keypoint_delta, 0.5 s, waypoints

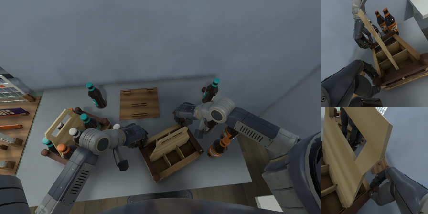R 96 663 299, -2 100 0, -85 -2 53, 11, tips 15 33 123, 22 52 124, 3 65 126, -10 43 56, -22 42 51. L -93 662 200, 0 100 0, -79 0 -61, 19, tips 15 -30 124, 24 -64 126, 6 -64 125, -10 -43 56, -22 -42 51. Base. Head -6 60. Camera 773, 0 87 50, 100 0 0

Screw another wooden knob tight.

R500500500491499506510499494t502527489i499493497m502475486r499500500l500500500 L499499499512500510488500491t501487496i498515495m500507498r500501500l501501501 B500500500 E500500
